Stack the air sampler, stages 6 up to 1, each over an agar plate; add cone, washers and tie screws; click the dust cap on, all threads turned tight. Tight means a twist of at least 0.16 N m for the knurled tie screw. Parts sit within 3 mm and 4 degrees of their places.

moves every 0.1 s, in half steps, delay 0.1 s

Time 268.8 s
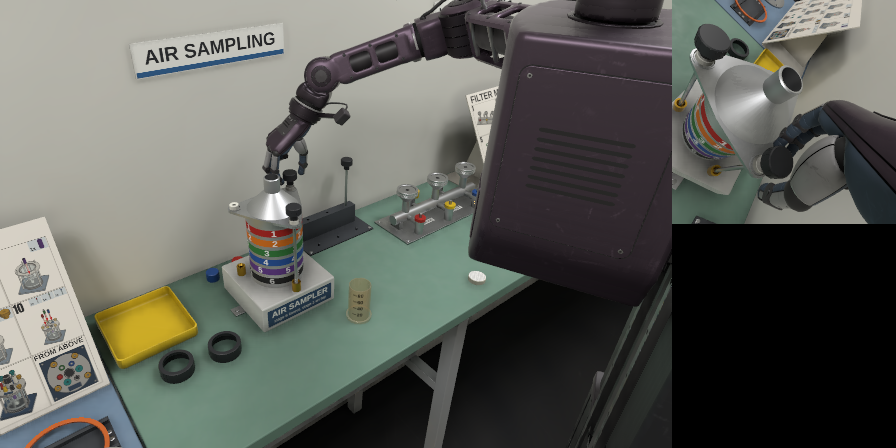C533 R480615474510598514415516450033t512516605i520562606m505563605r492534554l482533550e555544470

hold
hold
hold
hold
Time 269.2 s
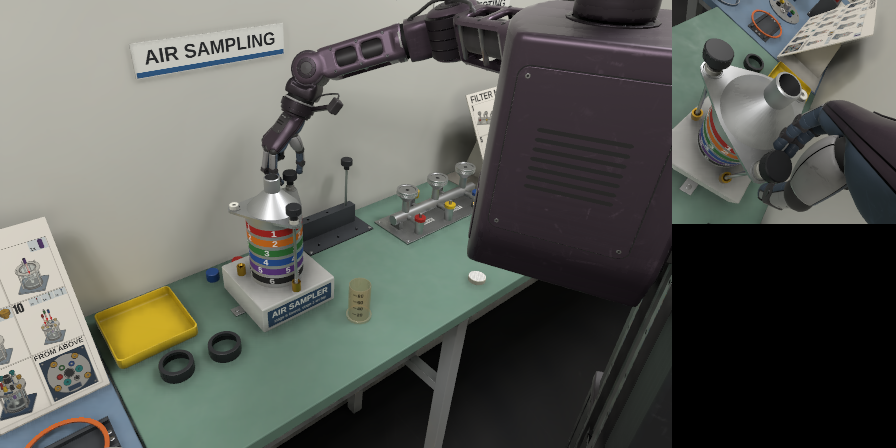C533 R480614474515598510419518445033t512516605i520562606m505563605r492534555l482533550e551545469

R499498496t500506500i500494500m500495500
R500498494
Rm500495500
Rt501506498i500498499m500499499
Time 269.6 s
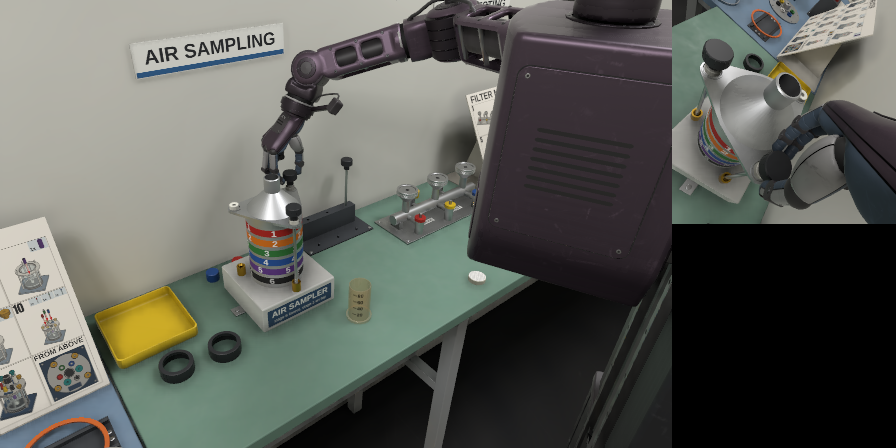C533 R479614473515598510418518445026t512519605i520558606m505559605r492534555l482533550e551545469

Rt501511497i499496498m500497498r500500498l500500498
R499500496500502500500t502513496i499494498m500496498l501500498
R499498496500510500500t502515496i499493498m500495498r500500498
R499498496500524500500t502519494i499491498m500494498r500500498l501501498
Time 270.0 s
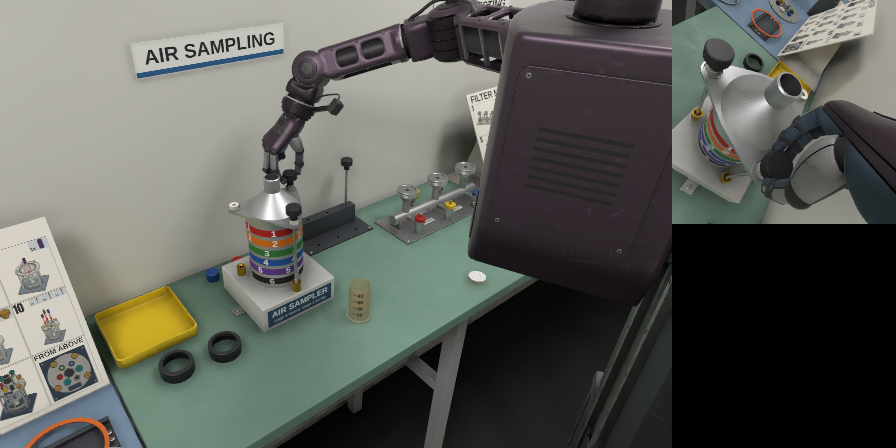C533 R480615473515598509418518446022t512522604i520557605m505557604r492534554l482533548e551545469

R499498498500552500500t503520494r500500498
R497498500503580500500t503521494i499490498m499493498r500500498l500500498e519470507
R497498500503598500500t503520494i499491498r500500498l500500498
R499498498501602502500t503518495r500500498
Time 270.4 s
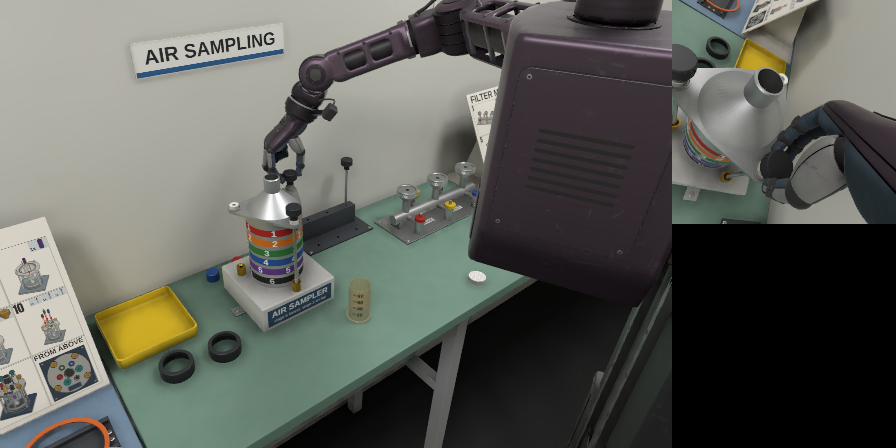C533 R480615474518598504404518481021t512522604i520556605m505556604r492534551l482533546e554543470

R500498500498602501500t503514496i499494498m500497499r500500498l500500498
R498498501500608500500t504511498i499496499m501498500r500501498
R500498503500618500500t504508498i499497499m501499500r500501498l500501498
R501498502503628500500
